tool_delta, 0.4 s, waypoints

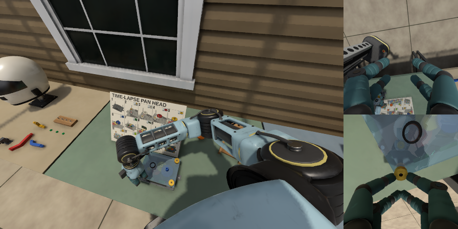R -157 589 160, -7 99 -11, 78 -1 -63, 15, tips 18 -15 129, 19 17 130, -19 5 128, -19 -5 128. L -499 305 -154, 0 100 0, -91 0 42, 40, tips 19 28 131, 19 -28 131, -19 -28 131, -19 27 131. Base. Head -30 48. Camera 676, 0 74 67, 100 0 0

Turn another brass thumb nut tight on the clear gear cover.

R511484499515500616485t501516493i500474488m500481488r500520488 L499501500500500500501t500500500i500500500m500500500r500501500 B500500500
